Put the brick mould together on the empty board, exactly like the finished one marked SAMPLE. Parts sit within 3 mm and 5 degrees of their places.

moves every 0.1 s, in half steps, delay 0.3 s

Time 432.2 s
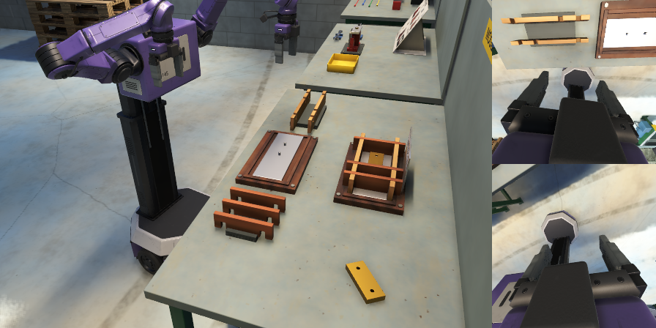C533 R433620561500600500446500416094e358591535 L533622616500600500446500416094e480560680

hold
B501500497
B504500488
B509500474
B514499459
R499502496 L499502493 B519499447
B522499437
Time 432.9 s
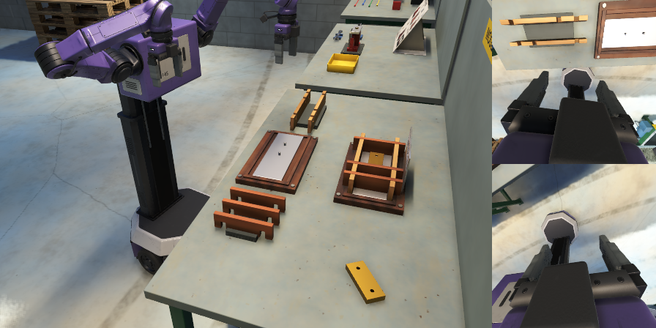C533 R431619560500600500444500417094e355591535 L533622612500600500444500417094e481560677

B525498430
L499500498 B527498422
R497500500 B529498418
B530498417
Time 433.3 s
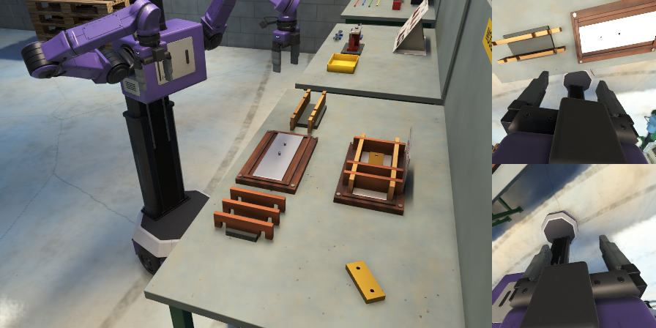C533 R421620550500600500431500428094e341591538 L530622584500600500431500428094e489560657

L499500498 B530498416
B529498418
B526498423
B524498431
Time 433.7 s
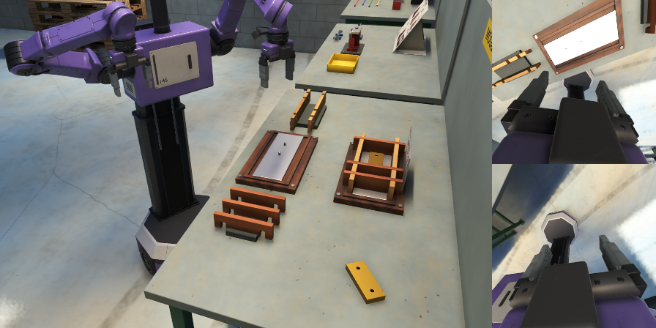C533 R404620540500600500416500445094e324591546 L518622548500600500416500445094e495560628

L500498503 B521499441
B517499452
R503498500 L504500502 B513499464
B508499477
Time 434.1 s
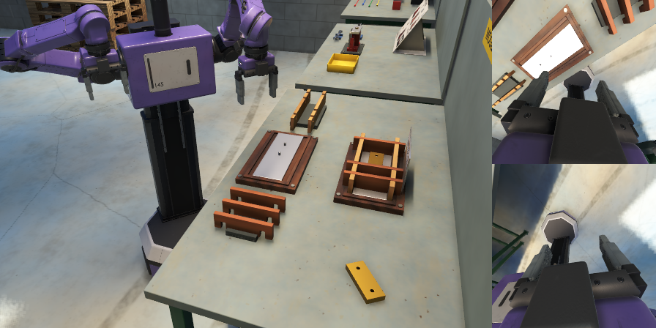C533 R387620534500600500407500463094e311591556 L501622520500600500407500463094e495560603

R502498503 B505500490
L504498505 B509500498
B521500501
B536500501
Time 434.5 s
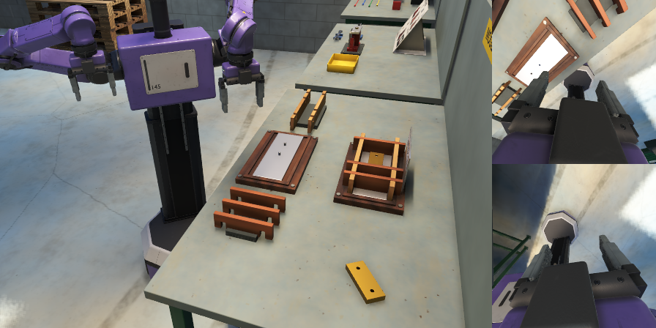C533 R381620533500600500405500470094e307591561 L494622510500600500405500470094e493560594

B549500502
B559500502
B565500502
R502500499 B568500502
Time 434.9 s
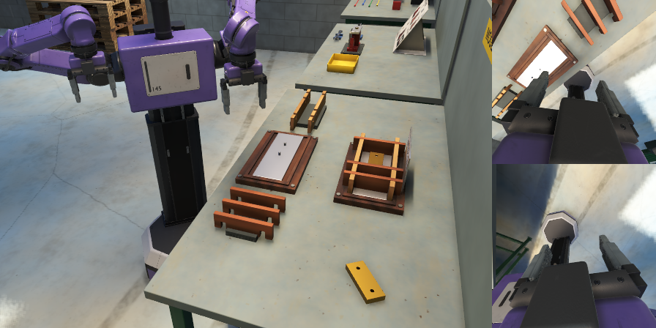C533 R385619522500600499405500470094e310591549 L497621500500600500405500470094e497560583

B566500502
B561500501
B552500501
B540500500
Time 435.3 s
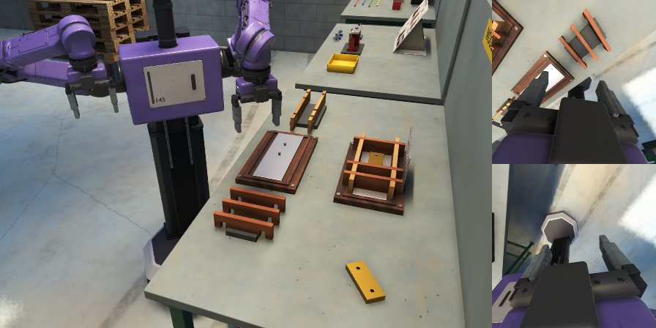C533 R394620496500600500405500469094e319591523 L506622475500600500405500469094e505560558

B526500500
B511500501
B502500505
B499500513
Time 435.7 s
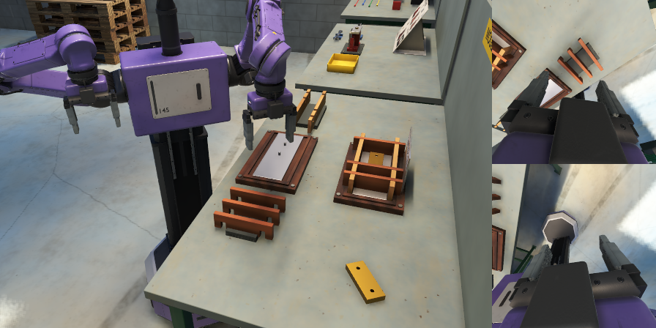C533 R400620479500600500405500469094e324591507 L512623457500600501405500469094e511560542

B500500523
L503502498 B500500534
R506502495 L506504498 B500500543
B501500552
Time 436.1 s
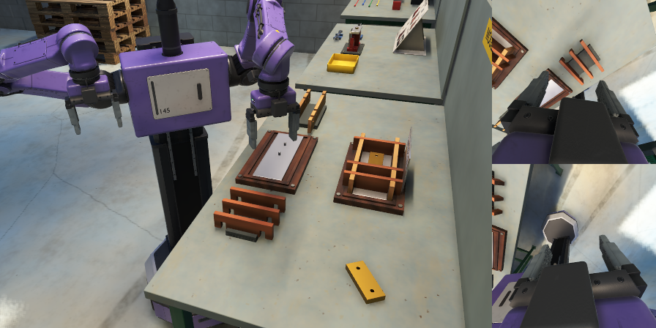C533 R402619479500600500406500466094e327591503 L515621461500600500406500466094e512560544

B501500560
L502498503 B500500568
B500500574
B501500579
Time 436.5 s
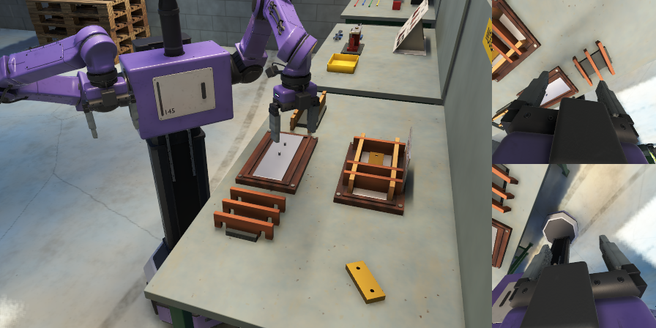C533 R417620475500600500411500454094e338591489 L531622473500600500411500454094e516560555

R503498500 L501500502 B501500583
L501500502 B501500587
B501500589
B501500590
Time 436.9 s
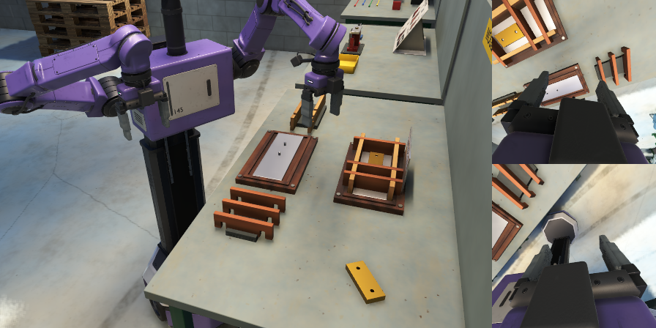C533 R440620474500600500423500436094e360591471 L552622496500600500423500436094e520560573

B500500590
B500500589
R498500501 B501500586
B501500582
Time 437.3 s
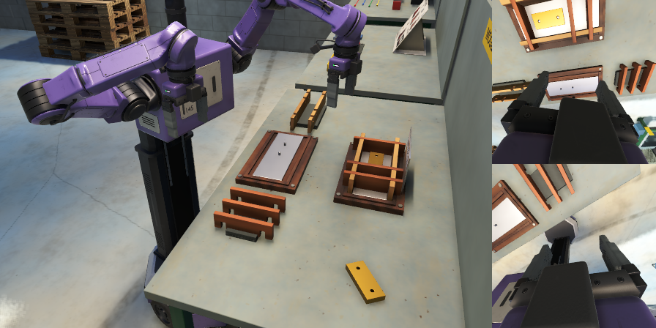C533 R466620479500600500441500419094e389591456 L569622528500600500441500419094e519560595

B501500577
B501500571
B501500564
B500500556
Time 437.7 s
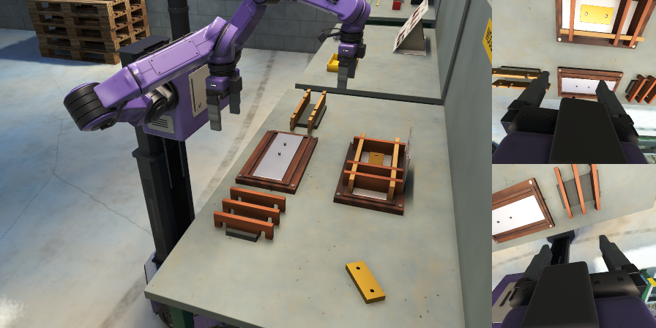C533 R488620489500600500461500408094e419591449 L578622560500600500461500408094e514560614

R499500498 L499500498 B500500548
B500500539
R498500497 B501500530
L500500497 B500500520
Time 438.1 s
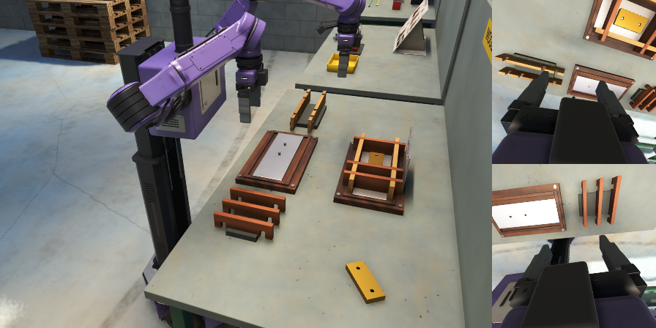C533 R502620499500600500476500403094e440591448 L579622583500600500477500403094e507560626

hold
L499500496
hold
R497500500
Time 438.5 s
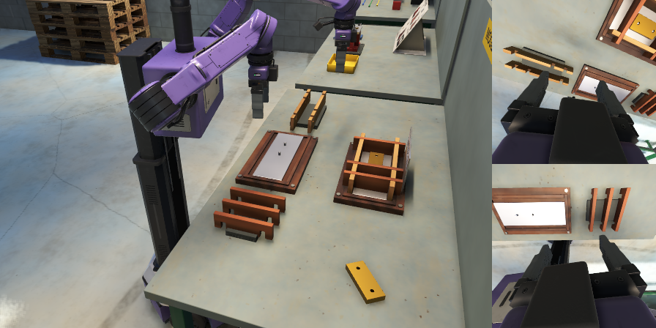C533 R507620503500600500483500402094e448591449 L579622592500600500483500401094e504560630

hold
hold
hold
hold
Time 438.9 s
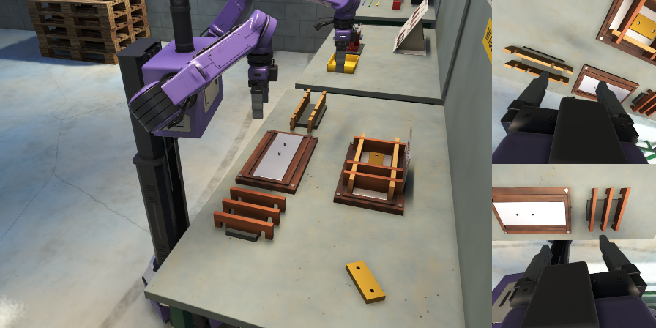C533 R507620502500600500483500402094e448591449 L579622591500600500483500402094e504560630

R518518471501482504478 L495522519500526500460
R537536437500462510500 L490544539500552500460
R556554407500444516500 L485562558500574500460
R565562392499434518500 L484568561500582500500
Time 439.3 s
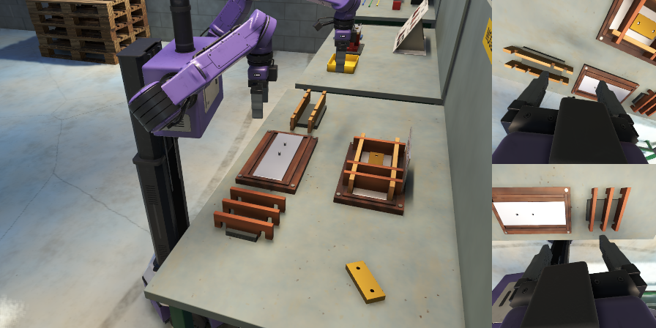C533 R507620502500600500484500401090e448591449 L579622592500600500481500402080e504560630

R569564387496430518500 L484570564500584500500
R568566383495430517500 L481570563500584500500
R569566381492430516500e543532499 L481570563500584500500
R570566378491430515500 L481570563500584500500
